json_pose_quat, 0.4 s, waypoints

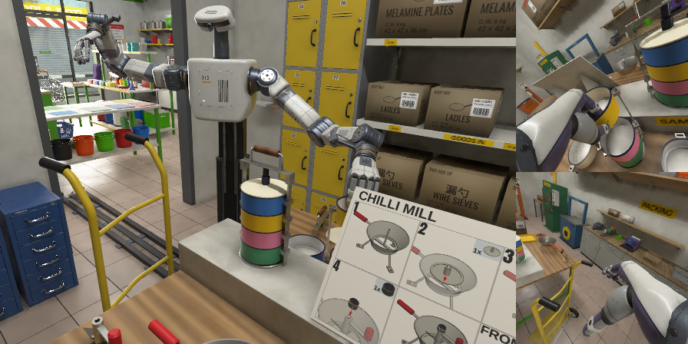R 385 -384 587, 20 36 -91, 98 -4 20, 96, tips 15 -12 123, 21 106 124, 4 106 125, -13 107 122, -28 104 102. L 655 589 246, 30 -14 -94, -95 -5 -29, 0, tips 15 -38 123, 20 -52 126, 4 -49 125, -12 -49 121, -27 -56 109. Base. Camera 1531 521 638, -92 -21 -34, -23 97 2
{"right": {"position": [0.385, -0.384, 0.587], "rotation": [0.060, -0.693, -0.689, -0.203], "gripper": 0.096, "thumb": [0.015, -0.012, 0.123], "index": [0.021, 0.106, 0.124], "middle": [0.004, 0.106, 0.125], "ring": [-0.013, 0.107, 0.122], "little": [-0.028, 0.104, 0.102]}, "left": {"position": [0.655, 0.589, 0.246], "rotation": [0.055, -0.707, 0.687, -0.157], "gripper": 0.000, "thumb": [0.015, -0.038, 0.123], "index": [0.020, -0.052, 0.126], "middle": [0.004, -0.049, 0.125], "ring": [-0.012, -0.049, 0.121], "little": [-0.027, -0.056, 0.109]}, "base": [0.000, 0.000, 0.000]}

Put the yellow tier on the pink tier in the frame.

{"left": {"position": [0.655, 0.589, 0.183], "rotation": [0.056, -0.707, 0.687, -0.156], "thumb": [0.011, -0.056, 0.116], "index": [0.020, -0.039, 0.120], "middle": [0.004, -0.047, 0.123], "ring": [-0.012, -0.047, 0.119], "little": [-0.027, -0.055, 0.108]}}
